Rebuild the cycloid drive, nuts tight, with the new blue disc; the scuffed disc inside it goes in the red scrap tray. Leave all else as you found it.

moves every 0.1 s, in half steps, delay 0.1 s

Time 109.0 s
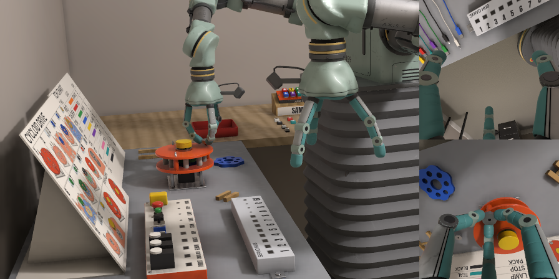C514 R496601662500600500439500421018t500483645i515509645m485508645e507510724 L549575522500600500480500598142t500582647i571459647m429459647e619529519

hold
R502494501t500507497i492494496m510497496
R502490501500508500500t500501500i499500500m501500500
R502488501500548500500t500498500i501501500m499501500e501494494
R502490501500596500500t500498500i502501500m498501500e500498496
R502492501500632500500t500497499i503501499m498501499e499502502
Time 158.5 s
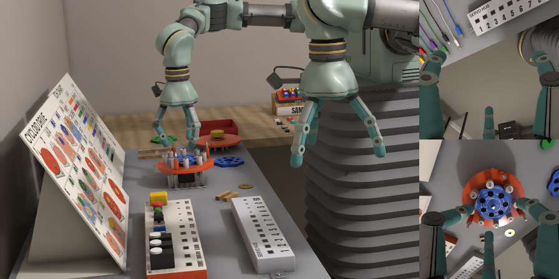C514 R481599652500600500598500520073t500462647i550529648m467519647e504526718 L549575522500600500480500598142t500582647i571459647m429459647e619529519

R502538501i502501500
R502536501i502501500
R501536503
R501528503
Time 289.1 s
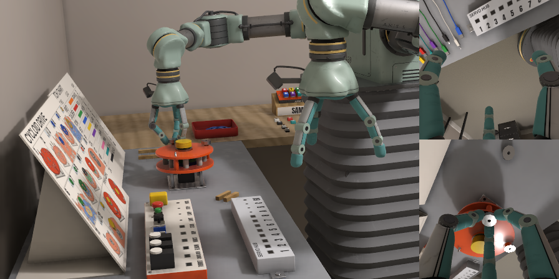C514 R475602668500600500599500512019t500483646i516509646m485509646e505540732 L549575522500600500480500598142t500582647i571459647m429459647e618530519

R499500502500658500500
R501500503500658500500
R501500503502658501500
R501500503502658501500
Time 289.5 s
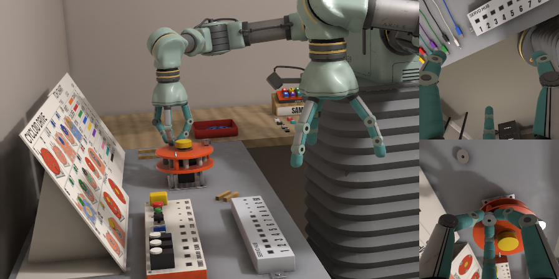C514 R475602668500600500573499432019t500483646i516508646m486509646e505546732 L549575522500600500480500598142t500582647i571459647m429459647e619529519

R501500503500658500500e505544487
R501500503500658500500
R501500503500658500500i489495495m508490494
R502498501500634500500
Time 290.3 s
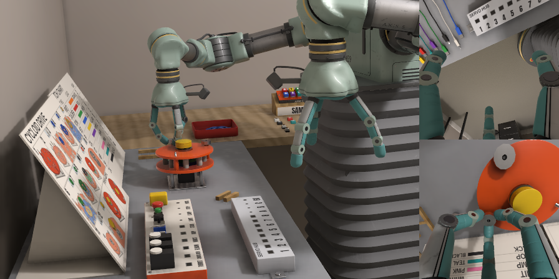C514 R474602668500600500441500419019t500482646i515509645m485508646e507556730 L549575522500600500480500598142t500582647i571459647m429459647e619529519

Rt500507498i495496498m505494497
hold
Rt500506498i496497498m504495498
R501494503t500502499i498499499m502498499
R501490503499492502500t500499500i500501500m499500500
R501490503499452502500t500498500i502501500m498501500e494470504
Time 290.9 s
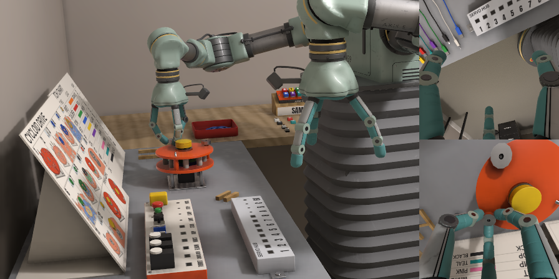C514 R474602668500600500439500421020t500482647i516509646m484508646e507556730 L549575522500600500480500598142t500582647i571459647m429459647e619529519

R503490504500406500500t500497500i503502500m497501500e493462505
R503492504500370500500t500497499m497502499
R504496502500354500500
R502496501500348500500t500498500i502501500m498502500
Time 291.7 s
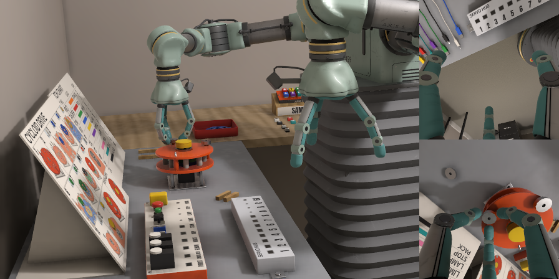C514 R474601668500600500556500417031t500476646i520512646m480511646e505545732 L549575522500600500480500598142t500582647i571459647m429459647e619529519

R503496504500346500500
R501496503500346500500
R502498501500346500500
R502498501500346500500
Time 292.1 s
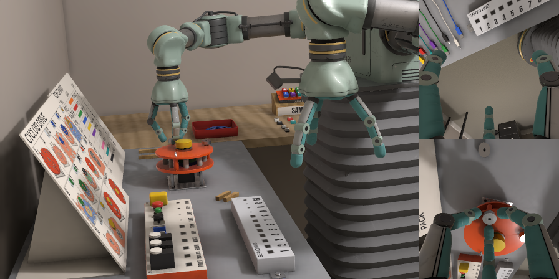C514 R474601668500600500599500487031t500476647i520512646m480511646e505539732 L549575522500600500480500598142t500582647i571459647m429459647e619529519

R502498501500344500500
R501496503500344500500
R503496504500344500500e499478493
R503496504500346500500
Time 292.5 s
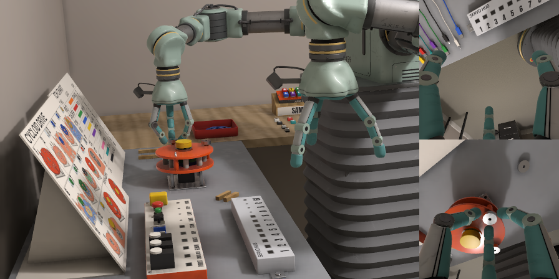C514 R474601668500600500574500567031t500476647i520512646m480511646e505534732 L549575522500600500480500598142t500582647i571459647m429459647e619529519

R503498504500346500500
R501498503500346500500
R501498503500346500500
R501496503500344500500
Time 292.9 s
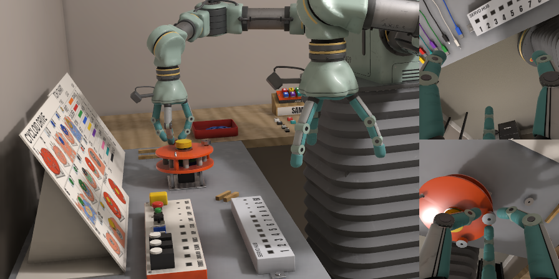C514 R475601668500600500499500600031t500476647i520512646m480511646e505530731 L549575522500600500480500598142t500582647i571459647m429459647e619530519

R504496502500344500500
R502496501500344500500
R502496501500346500500
R501498503501346498500
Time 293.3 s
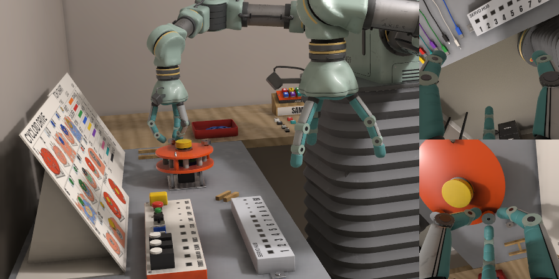C514 R474601668500600500423500564031t500476647i520512646m480511646e505526730 L549575522500600500480500598142t500582647i571459647m429459647e619529519

R501496503500354500500
R501498503500392500500
hold
R503498504500474500500
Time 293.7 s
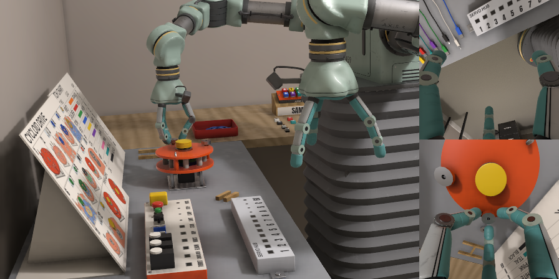C514 R474601668500600500400500491031t500476647i520512646m480511646e505523729 L549575522500600500480500598142t500582647i571459647m429459647e619529519

hold
hold
hold
hold
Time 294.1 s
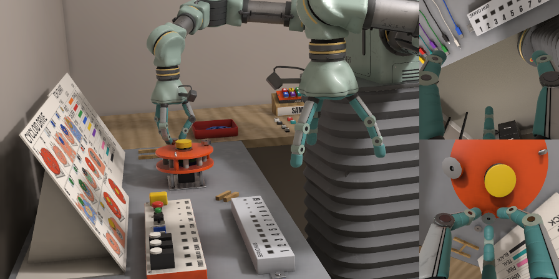C514 R474601668500600500402500480031t500476647i520512646m480511646e505523729 L549575522500600500480500598142t500582647i571459647m429459647e619529519

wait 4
Rt500505500i496498500m504498500
R503500504
R503502504t500505500m504498500
R503504504500504500500t500504500i496498500m504498500
R501504503500518500500t500503498i497498498m504498498
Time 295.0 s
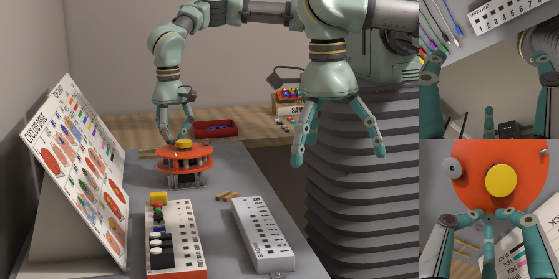C514 R475601668500600500402500480023t500481647i517510646m483510647e505523730 L549575522500600500480500598142t500582647i571459647m429459647e619529519

R501504503500540500500t500506497i492495496m508495496
R502504501500576500500t500510495i487493493m512493493e496524498
R502502501500610500500i487493493
R502500501500634500500t500512495i486493493m513491493
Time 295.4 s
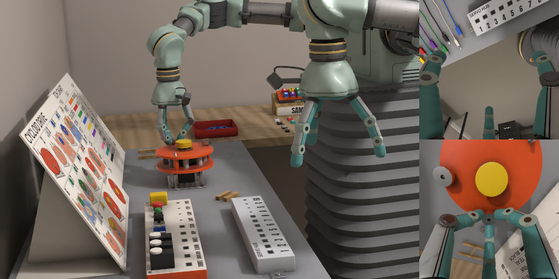C514 R475602668500600500400500506019t500482646i516509645m486509645e505524730 L549575522500600500480500598142t500582647i571459647m429459647e619529519

R502500501500644500500t500513494i485491492m514490492
R502500501499648502500t500514493i483490490m516489490
R501500503499650502500
R501500503499650502500
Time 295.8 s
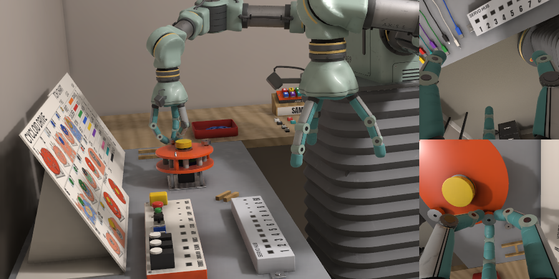C514 R475602668500600500433500574018t500483646i515509645m486509645e505528730 L549575522500600500480500598142t500582647i571459647m429459647e619529519

R501500503500650500500
R502500501500650500500
R501500503500652500500
R501500503500652500500
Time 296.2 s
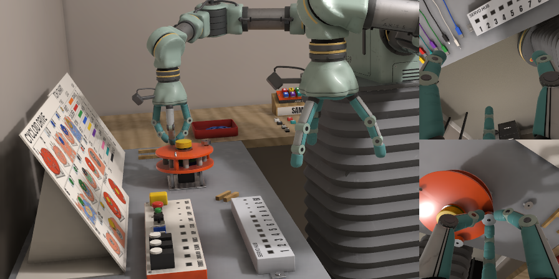C514 R475602668500600500510500600018t500483645i515509645m486509645e505531731 L549575522500600500480500598142t500582647i571459647m429459647e619529519

R501500503500652500500
R501500503500650500500
R501500503500650500500
R501500503500650500500m515488490e501538498
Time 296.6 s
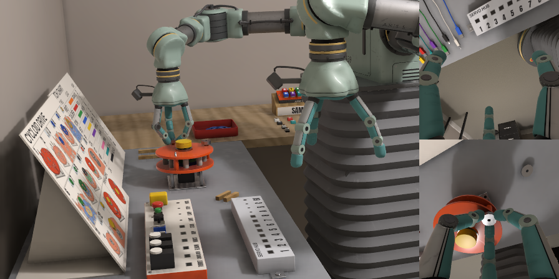C514 R475602668500600500580500560018t500483645i515509645m486509645e505535732 L549575522500600500480500598142t500582647i571459647m429459647e619529519

R501500503500650500500
R501500503500652500500
R501500503502652501500
R501500503502652501500
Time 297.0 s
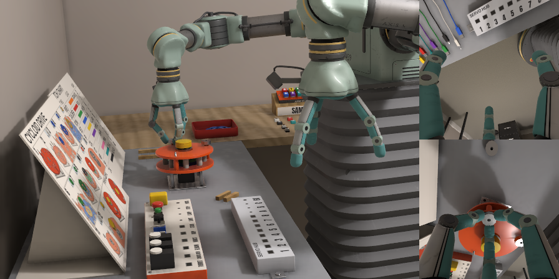C514 R475602668500600499598500481018t500483645i515509645m486509645e505540732 L549575522500600500480500598142t500582647i571459647m429459647e619528519

R501500503500650500500
R501500503500650500500
R501500503500650500500
R501500503500650500500
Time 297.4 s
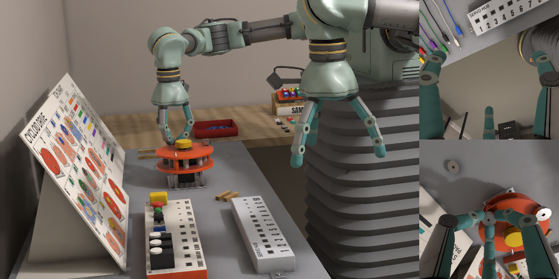C514 R475602668500600500552500415018t500483645i515509645m486509645e505545732 L549575522500600500480500598142t500582647i571459647m429459647e619528519

R501500503500650500500
R501500503500650500500
R503500504500644500500
R503500504500606500500t500514493m514487490
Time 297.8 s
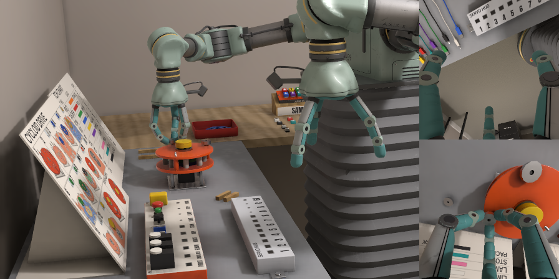C514 R474602668500600500472500404018t500483645i515509645m486509645e506550731 L549575522500600500480500598142t500582647i571459647m429459647e619528519

hold
hold
hold
hold
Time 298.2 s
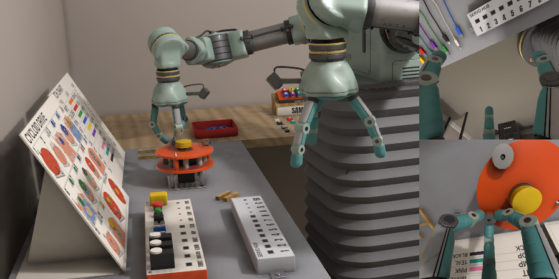C514 R474602668500600500440500420018t500483645i515509645m486508645e507553730 L549575522500600500480500598142t500582647i571459647m429459647e619528519

hold
R503494504t500507497i492494496m508493496
R503490504500492500500t500501500i499500500m501500500
R503488504500452500500t500498500i501501500m499501500
R501490503500406500500t500497500i502501500m498501500
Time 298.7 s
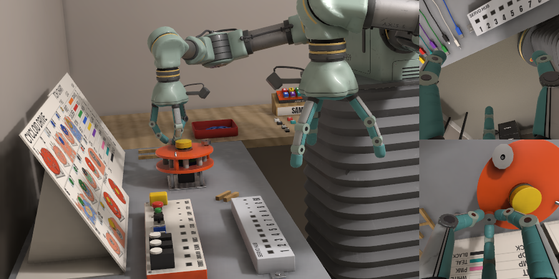C514 R475601668500600500442501419020t500482646i516510646m485509646e506553730 L549575522500600500480500598142t500582647i571459647m429459647e619528519

R502492501500370500500t500497499i502500499m498501499
R502494501500354500500
R502496501500348500500t500498500m498501500
R501498503498346499500i501501501m498501501
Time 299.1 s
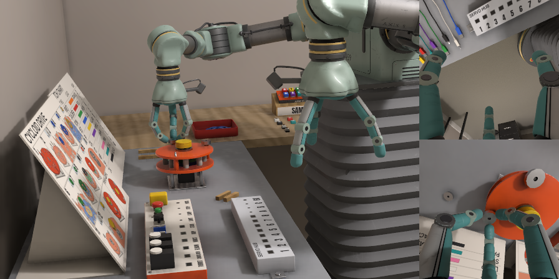C514 R475601668500600501506501400025t500479645i518511645m483510645e506548731 L549575522500600500480500598142t500582647i571459647m429459647e619528519

R501498503498346499500t500498501i502501501m497501501
R503498504498346499500t500498501i502501501
R503498504500346500500t500498501i502501501m498501501
R504496502500344500500
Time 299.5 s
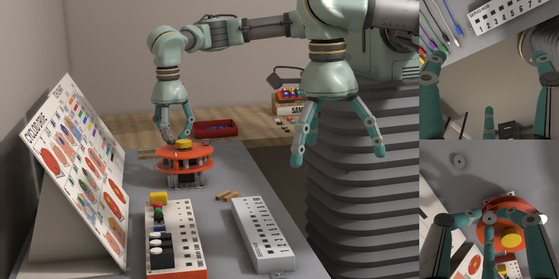C514 R475601668500600500579500439030t500477646i519512646m480511646e505542732 L549575522500600500480500598142t500582647i571459647m429459647e619528519

R502496501500344500500
R502498501500344500500i501500500
R501498503500346500500e498478495
R503498504500346500500
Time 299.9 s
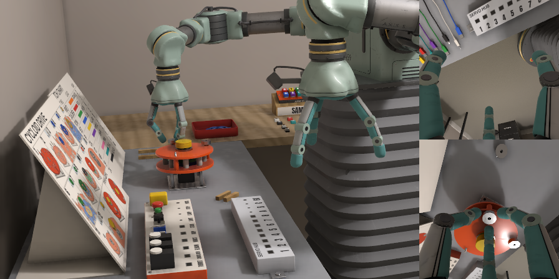C514 R475601668500600500598500520032t500476647i521512647m479512647e505536732 L549575522500600500480500598142t500582647i571459647m429459647e619528519

R503496504498346499500
R503496504498346499500
R501496503500346500500
R501498503500344500500
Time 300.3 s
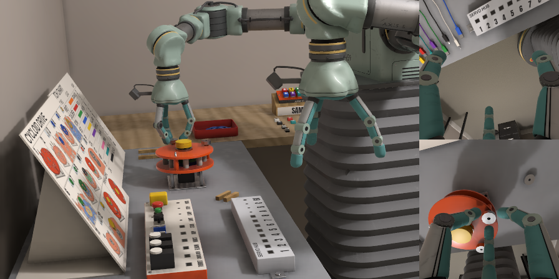C514 R475601668500600500549500587032t500476647i521512646m479512647e505532732 L549575522500600500480500598142t500582647i571459647m429459647e619529519

R502498501500344500500
R502498501500344500500
R502496501498346499500
R501498503498346499500
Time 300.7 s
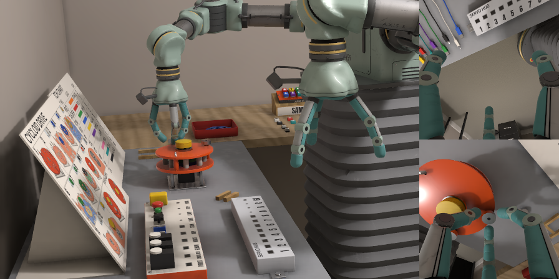C514 R474601668500600500466500594032t500476647i521512646m479512647e505528731 L549575522500600500480500598142t500582647i571459647m429459647e619529519

R503498504500346500500
R501498503500344500500
R504498502500344500500
R501496503500352500500
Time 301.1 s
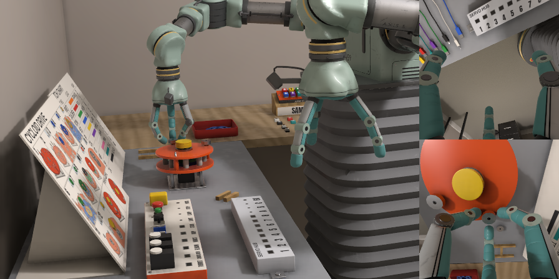C514 R475601668500600500407500536032t500476647i521512646m479512647e505525730 L549575522500600500480500598142t500582647i571459647m429459647e619529519

R501496503500394500500
R503498504500440500500
hold
hold
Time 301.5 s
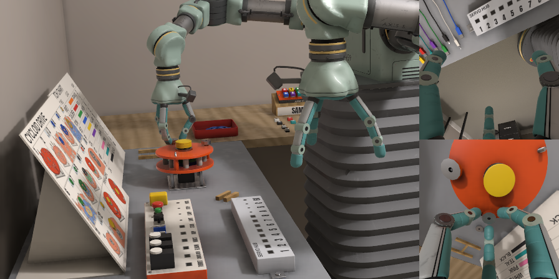C514 R475601668500600500402500481032t500476647i521512646m479512647e505522729 L549575522500600500480500598142t500582647i571459647m429459647e619529519

hold
hold
Rt500505500i496498500m505497500
R502500501
R502502501t500505500i496498500
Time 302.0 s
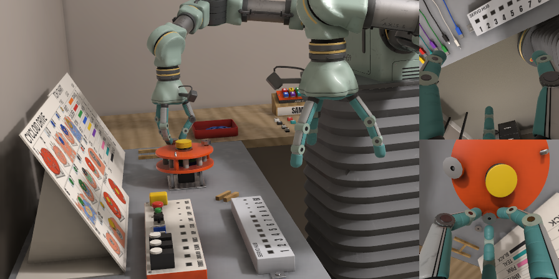C514 R475601669500600500402500479028t500478647i520511647m481511647e505522729 L549575522500600500480500598142t500582647i571459647m429459647e619529519

R502504501500502500500t500504500i496498500m504498500
R501504503500516500500t500504499i495497498m505497498
R501504503500538500500t500509496i488493494m513493493
R501504503500576500500t500515492i482489489m519489488
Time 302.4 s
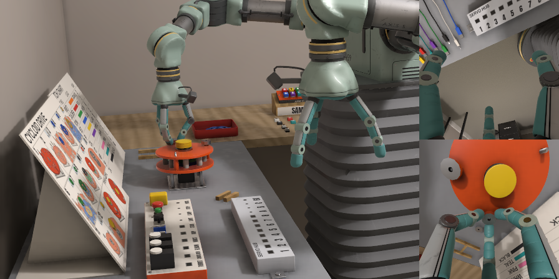C514 R475601668500600501401500484021t500482647i516509646m485509647e505523729 L549575522500600500480500598142t500582647i571459647m429459647e619529519

R501502503500610500500t500515492i481490489m519488488e498526504
R501500503499634502500
R502500501499646502500m517487489
R502500501499650502500i483490490
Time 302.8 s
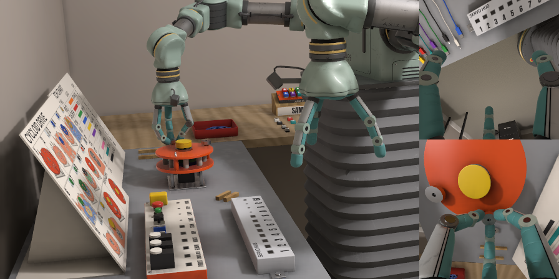C514 R475602668500600501409500541018t500483646i515509645m487509646e505525730 L549575522500600500480500598142t500582647i571459647m429459647e619528519

R502500501500650500500
R501500503500650500500
R501500503500650500500
R501500503499650502500
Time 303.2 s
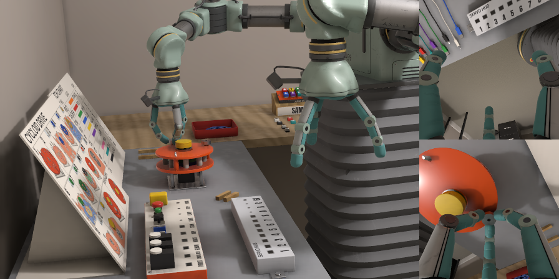C514 R475602669501600500468500595018t500483646i515509645m486509646e505529731 L549575522500600500480500598142t500582647i571459647m429459647e619528519

R501500503499650502500
R501500503499650502500m516486489
R501500503500650500500
R501500503500650500500
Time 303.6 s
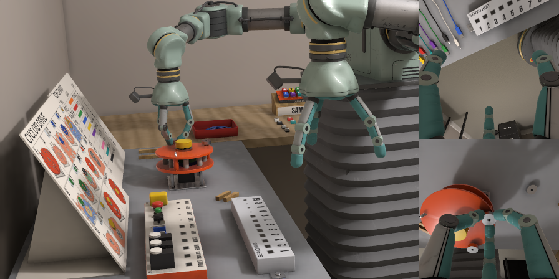C514 R475602668500600500548500588018t500483646i515509645m486509646e505532732 L549575522500600500480500598142t500582647i571459647m429459647e619528519

R501500503500650500500
R501500503500652500500
R501500503500652500500
R501500503500652500500e500536496
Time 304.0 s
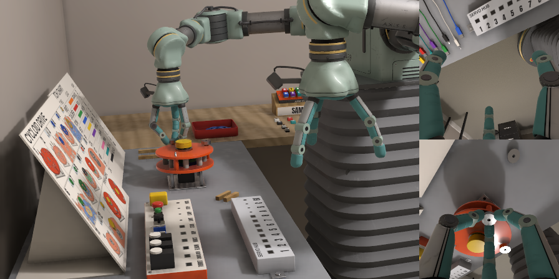C514 R475602668500600500597500523018t500483646i515509645m486509646e505536732 L549575522500600500480500598142t500582647i571459647m429459647e619528519

R501500503500650500500
R501500503500650500500
R501500503500650500500
R501500503500650500500
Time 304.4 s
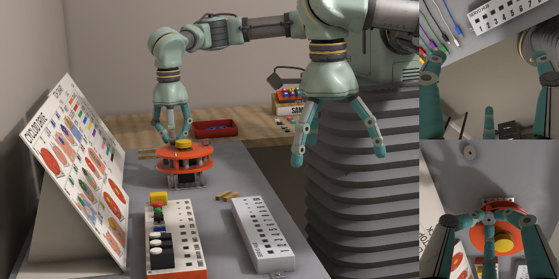C514 R475602668500600500583500444018t500483646i515509645m486509646e505541732 L549575522500600500480500598142t500582647i571459647m429459647e619529519

R501500503500650500500
R501500503500650500500
R501500503500650500500e505542489
R501500503500650500500m515486489
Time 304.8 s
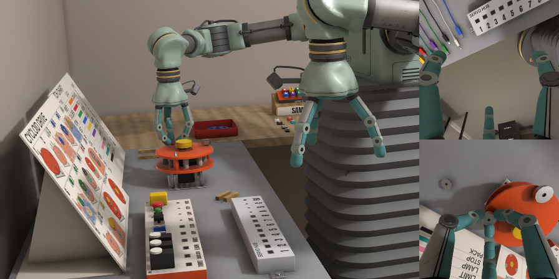C514 R475602668500600500515500401018t500483646i515509645m486509646e505546732 L549575522500600500480500598142t500582647i571459647m429459647e619529519

R503500504500644500500
R503500504500606500500
hold
hold
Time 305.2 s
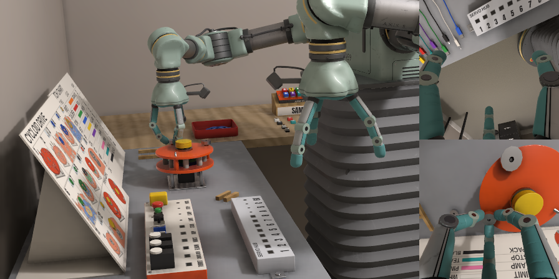C514 R474602668500600500447500415018t500483646i515509645m486508645e506552731 L549575522500600500480500598142t500582647i571459647m429459647e619528519

R503500504500508500500
hold
hold
hold
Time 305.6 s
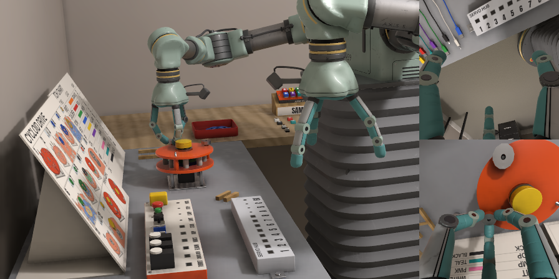C514 R474602668500600500441500419018t500483646i515509645m486508645e506553731 L549575522500600500480500598142t500582647i571459647m429459647e619528519

R503494504t500508497i491495496m508492496
R503490504500490500500t500501500i499500500m501500500
R503490504500450500500t500498500i501501500m499501500
R501490503500406500500t500497500i502501500m498501500
R501492503500370500500t500496499i503501499m497501499
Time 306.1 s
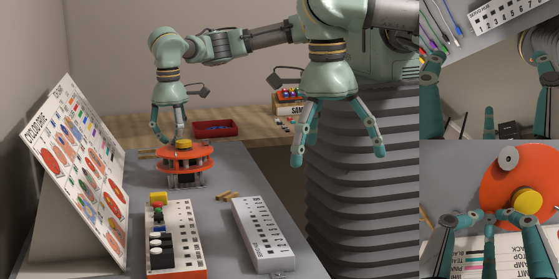C514 R475601669500600501452500412022t500481646i517511646m484510646e506552731 L549575522500600500480500598142t500582647i571459647m429459647e619528519

R502494501500354500500
R502496501498348499500t500498500m497501500
R502498501498346499500t500498501i502501501m497501501
R501498503500346500500m498501501
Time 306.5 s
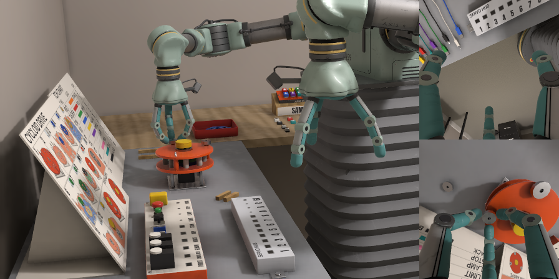C514 R475601668500600500529500404028t500478646i519511645m481511646e506546732 L549575522500600500480500598142t500582647i571459647m429459647e619528519

R503496504500346500500i502500501
R503496504500344500500t500499500m499501500
R503496504500344500500i501500500e496476494
R501498503500344500500
